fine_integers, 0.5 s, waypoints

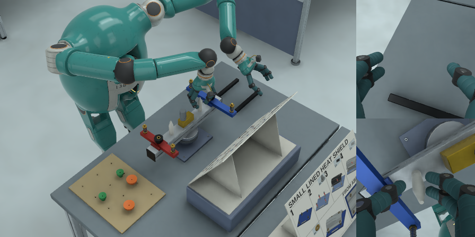R 474 113 161, -7 -5 -100, -36 -93 7, 27, tips 0 -22 145, 12 22 147, -12 22 146. L 541 429 99, 70 26 -67, 35 -94 -1, 90, tips 0 54 146, 12 -53 147, -12 -53 146. Base. Camera 1474 -882 1560, -52 45 -73, 68 74 -3
47388,11278,16076,30240,-5604,-965,2686,0,-2239,14532,1152,2153,14669,-1152,2161,14613,54081,42874,9944,-26960,-4730,-11991,8992,0,5425,14574,1151,-5283,14656,-1151,-5271,14642,0,0,0

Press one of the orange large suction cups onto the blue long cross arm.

47467,10033,21577,30761,-5564,-132,5110,0,-3571,14534,1152,3477,14671,-1152,3459,14613,54080,42877,9968,-26959,-4730,-11995,8999,0,5449,14571,1152,-5319,14653,-1152,-5254,14699,3,-12,-4
